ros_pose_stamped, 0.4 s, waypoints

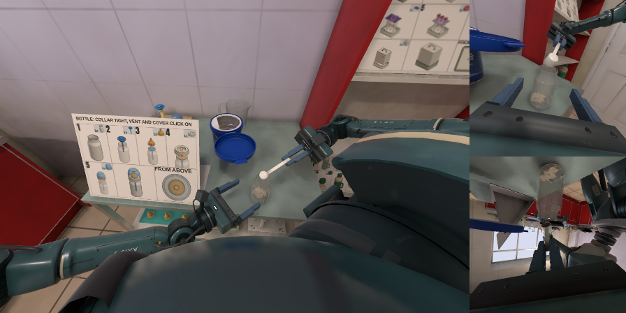R 274 -368 175, 13 95 -28, -94 3 -33, 9. L 286 -216 103, 2 -100 -8, -100 -2 0, 92. Base. Head -35 46. Camera 96 -46 533, 57 -39 -72, -57 -82 0
right_pose: {position: {x: 0.2740, y: -0.3682, z: 0.1748}, orientation: {x: -0.625, y: 0.499, z: 0.309, w: 0.514}}
right_gripper: {position: 0.0089}
left_pose: {position: {x: 0.2857, y: -0.2163, z: 0.1025}, orientation: {x: 0.525, y: -0.513, z: 0.487, w: 0.474}}
left_gripper: {position: 0.0923}
base: {forward: 0.0000, left: 0.0000, turn_left: 0.000}
head: {pan: -0.602, tilt: 0.804}

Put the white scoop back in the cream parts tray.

right_pose: {position: {x: 0.2717, y: -0.3674, z: 0.1902}, orientation: {x: -0.705, y: 0.402, z: 0.248, w: 0.529}}
right_gripper: {position: 0.0057}
left_pose: {position: {x: 0.3059, y: -0.2064, z: 0.1305}, orientation: {x: 0.527, y: -0.516, z: 0.497, w: 0.458}}
left_gripper: {position: 0.0542}
